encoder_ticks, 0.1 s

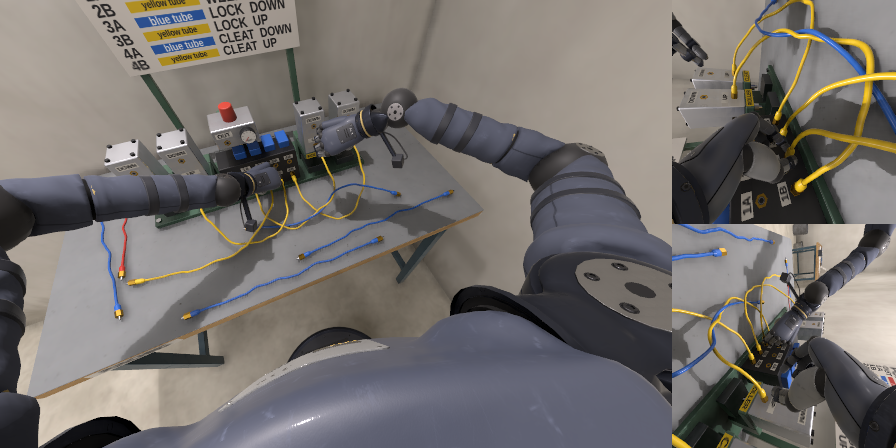R joints 64 54 -67 102 94 -41 -82, 592 -146 189, 69 16 -71, -23 97 -1, 13, tips 15 27 124, 15 66 125, 6 44 74, -10 40 66, -21 39 59. L joints 88 24 -124 87 13 -21 36, 643 38 57, 66 11 -74, -17 98 0, 0, tips 20 -36 124, 19 -58 124, 6 -45 63, -10 -43 56, -22 -42 51. Torso joints 755. Base. Camera 114 -22 602, 50 -16 -85, -30 -95 0
2776,2662,1281,3214,3122,1577,1113,13,15,27,124,15,66,125,6,44,74,-10,40,66,-21,39,59,3054,2318,641,3042,2197,1810,2457,0,20,-36,124,19,-58,124,6,-45,63,-10,-43,56,-22,-42,51,755,0,0,2048

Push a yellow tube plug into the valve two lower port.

2777,2658,1280,3211,3121,1576,1113,13,15,27,124,15,66,125,6,44,75,-10,40,66,-21,39,59,3052,2320,641,3032,2195,1815,2456,0,23,-66,109,22,-29,109,6,-45,63,-11,-42,56,-21,-41,51,755,0,0,2048
